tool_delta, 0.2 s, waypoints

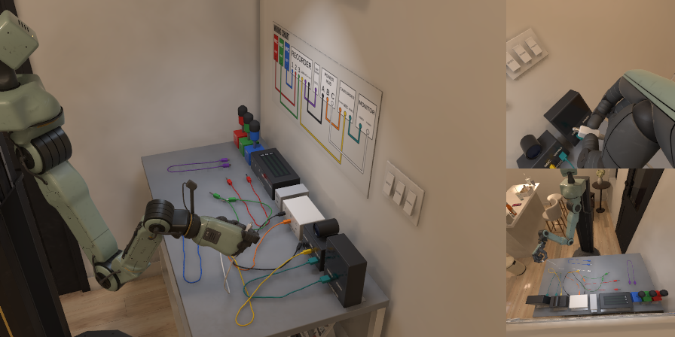R -21 820 1015, 54 51 67, 74 9 -67, 0, tips 22 42 129, 24 67 132, 8 54 76, -14 51 68. Base. Camera 1894, -1 52 85, 100 1 0

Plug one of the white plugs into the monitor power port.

R481525511498499501501t503517491i504482489m500500500r500499501 B500500500
